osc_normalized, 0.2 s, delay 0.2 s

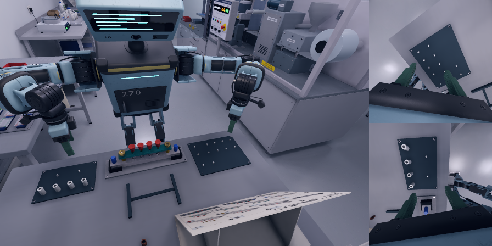R 390 -301 152, 0 0 -100, -99 -17 0, 70. L 433 369 151, 0 0 -100, 71 -70 0, 70. Base. Camera 947 -57 657, -73 27 -63, 30 95 6

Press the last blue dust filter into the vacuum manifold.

done
